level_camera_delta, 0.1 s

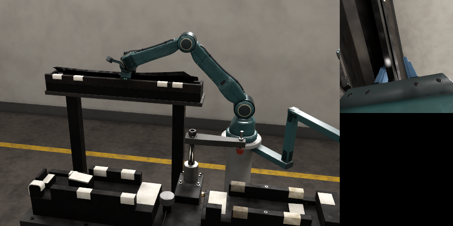R -212 573 1834, -15 51 85, 8 -85 53, 37. Camera 622, 0 40 92, 100 -1 0

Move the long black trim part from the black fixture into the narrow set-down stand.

R499500499482500503504
